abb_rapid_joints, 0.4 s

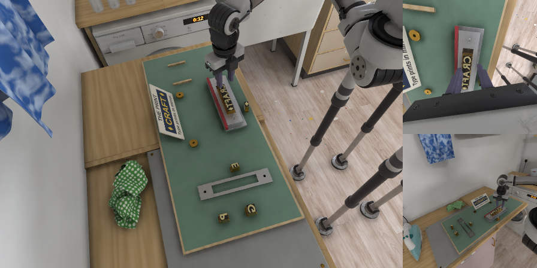R joints 95 105 -85 124 -75 86 100, 574 -206 963, 0 0 -100, -95 -33 0, 34. Torso joints 628. Base. Camera 760 387 1624, -7 -53 -84, -96 26 -8
MoveAbsJ [95.2,104.7,-84.9,123.8,-74.9,86.1,99.7], vmax, fine, tool0;
g_MoveTo 33.7;
Set_torso [627.8];
Set_base [0.0,0.0,0.0];

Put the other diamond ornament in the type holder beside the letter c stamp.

MoveAbsJ [95.8,103.6,-82.9,129.9,-75.3,86.7,87.7], vmax, fine, tool0;
g_MoveTo 36.6;
